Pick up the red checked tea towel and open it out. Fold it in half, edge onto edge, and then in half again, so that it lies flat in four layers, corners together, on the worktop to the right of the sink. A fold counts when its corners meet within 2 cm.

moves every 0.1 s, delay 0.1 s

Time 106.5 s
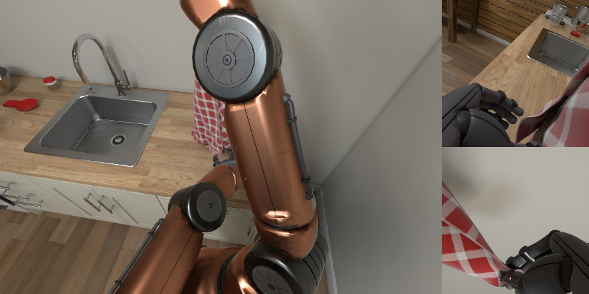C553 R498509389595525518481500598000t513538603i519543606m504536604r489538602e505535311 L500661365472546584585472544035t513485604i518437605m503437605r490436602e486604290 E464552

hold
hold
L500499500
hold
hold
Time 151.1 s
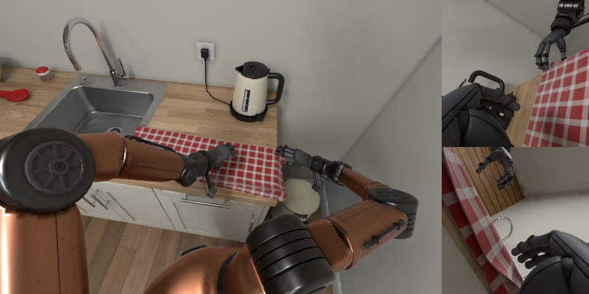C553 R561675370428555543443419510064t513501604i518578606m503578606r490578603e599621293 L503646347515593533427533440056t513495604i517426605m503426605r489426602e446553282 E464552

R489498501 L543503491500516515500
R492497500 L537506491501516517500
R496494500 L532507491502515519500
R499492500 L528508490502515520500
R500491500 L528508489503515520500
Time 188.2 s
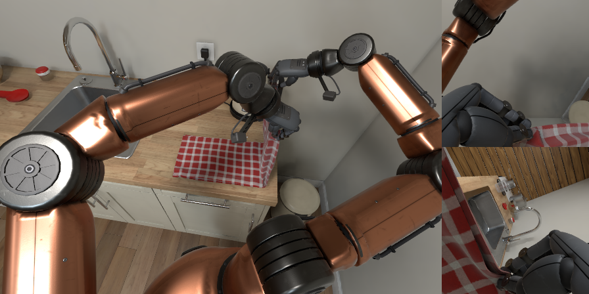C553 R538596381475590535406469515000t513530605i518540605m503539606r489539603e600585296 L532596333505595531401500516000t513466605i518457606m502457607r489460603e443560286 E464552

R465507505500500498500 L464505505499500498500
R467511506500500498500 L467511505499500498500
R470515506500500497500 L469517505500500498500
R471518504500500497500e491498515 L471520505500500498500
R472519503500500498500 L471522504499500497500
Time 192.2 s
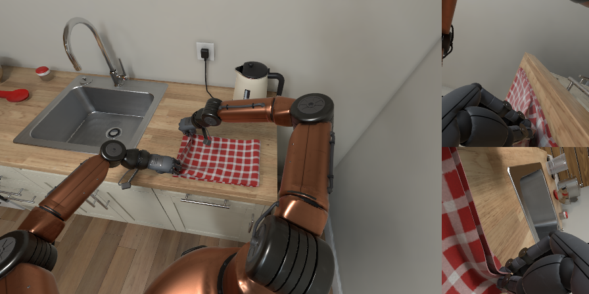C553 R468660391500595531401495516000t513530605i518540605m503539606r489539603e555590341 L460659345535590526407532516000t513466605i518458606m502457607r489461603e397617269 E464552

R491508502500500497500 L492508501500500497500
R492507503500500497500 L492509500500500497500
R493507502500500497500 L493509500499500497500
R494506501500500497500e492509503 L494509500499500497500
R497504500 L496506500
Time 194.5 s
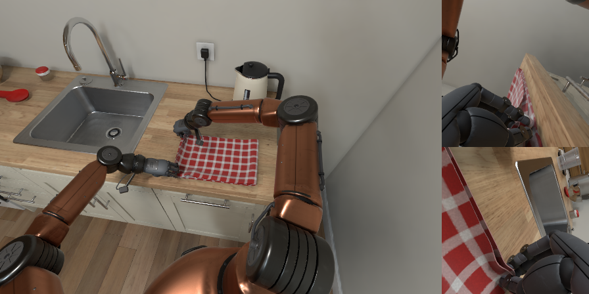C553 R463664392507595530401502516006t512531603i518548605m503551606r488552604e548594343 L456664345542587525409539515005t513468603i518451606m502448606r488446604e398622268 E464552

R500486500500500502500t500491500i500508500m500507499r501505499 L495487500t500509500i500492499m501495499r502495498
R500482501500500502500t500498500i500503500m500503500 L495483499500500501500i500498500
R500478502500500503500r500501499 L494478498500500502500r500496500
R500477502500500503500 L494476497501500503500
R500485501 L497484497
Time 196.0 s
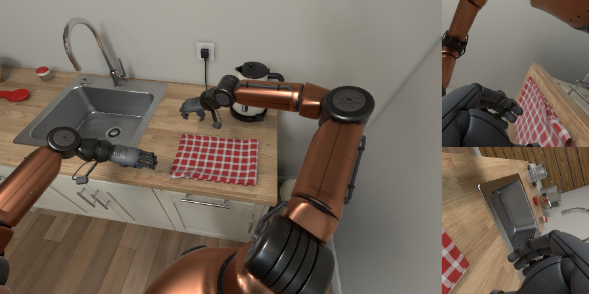C553 R477633388492594532402486516039t513514604i518565605m504565605r489565602e569579331 L439637337531591527405528516038t513486604i518435605m504435605r489435602e387604258 E464552

R536475481501500505500 L483484487501500503500
R538477482501500505500 L483486487500500503500
R537479484500500504500 L484486487500500503500
R523487490500500503500 L491491492500500502500
L497497498
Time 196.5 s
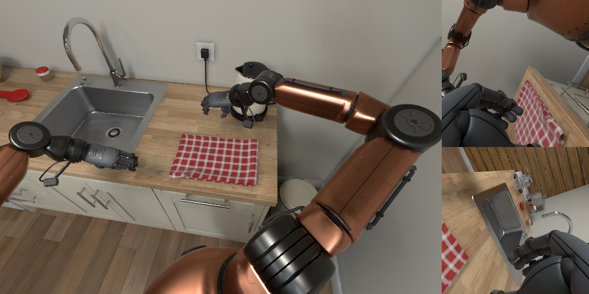C553 R496620378484593534404477516039t513514604i518565605m504565605r489565602e588578313 L429628330525593528404521516038t513486604i518435605m504435605r489435602e382596250 E464552

hold
R499500501
hold
hold
hold
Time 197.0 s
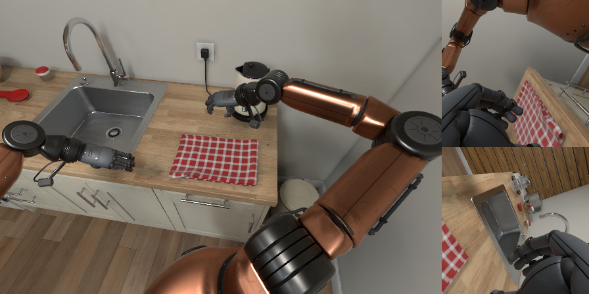C553 R498619377483592534404476516039t513514604i518565605m504565605r489565602e590578312 L428627330524593528403521516038t513486604i518435605m504435605r489435602e382595250 E464552

hold
hold
hold
hold
hold
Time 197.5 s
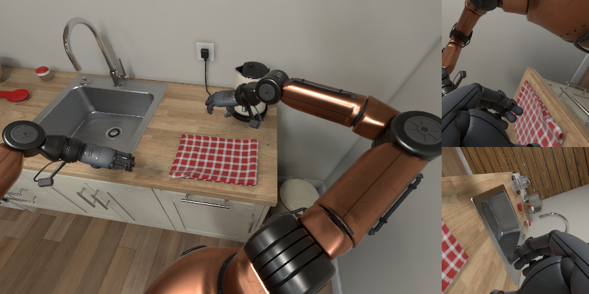C553 R498619377483592534404476516039t513514604i518565605m504565605r489565602e590578312 L428627330524593528403521516038t513486604i518435605m504435605r489435602e382595250 E464552

hold
hold
hold
hold
hold
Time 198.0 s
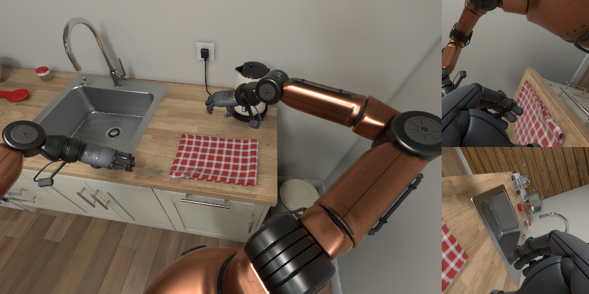C553 R498619377483592534404476516039t513514604i518565605m504565605r489565602e590578312 L428627330524593528403521516038t513486604i518435605m504435605r489435602e382595250 E464552

done
